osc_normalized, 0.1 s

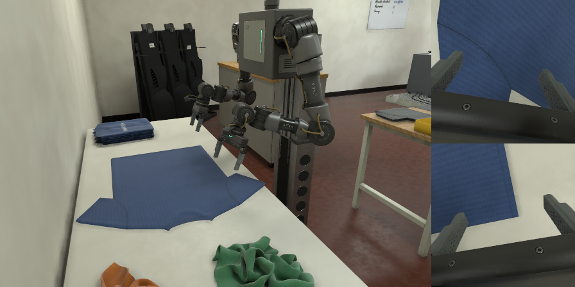R 359 -251 932, 34 0 -94, 0 -100 0, 110. L 358 239 932, 34 0 -94, 40 -90 15, 110. Base. Camera 746 1288 1446, -29 -88 -36, -95 32 -2

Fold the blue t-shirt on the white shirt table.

[-0.013, 0.009, -0.045, 0.000, 0.007, 0.000, -0.56, -0.077, -0.006, -0.045, -0.003, 0.013, 0.011, -0.56, 0.000, 0.000, 0.000]
